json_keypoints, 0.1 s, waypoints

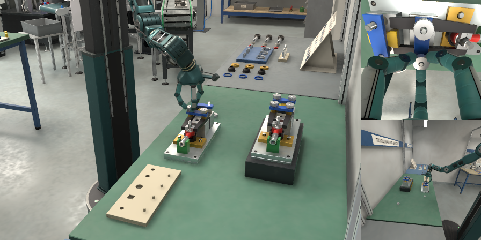R 565 -117 130, 0 -1 -100, -3 -100 1, 20, tips 0 -17 151, 16 9 152, -16 9 152. Base. Camera 1482 -1060 699, -65 63 -43, 70 71 -2
{"arm": {"points": [564.7, -115.5, 249.9, 565.2, -97.0, 129.7, 564.0, -136.8, 130.1], "thumb": [0.0, -17.3, 151.5], "index": [16.0, 9.3, 151.9], "middle": [-16.3, 9.4, 151.7]}, "base": [0.0, 0.0, 0.000]}

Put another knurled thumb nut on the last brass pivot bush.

{"arm": {"points": [568.1, -116.5, 251.5, 577.8, -108.8, 131.4, 558.0, -125.1, 131.5], "thumb": [-1.0, 2.3, 140.6], "index": [-8.6, -4.1, 135.5], "middle": [6.5, -7.5, 135.2]}, "base": [-0.3, 0.0, 0.001]}
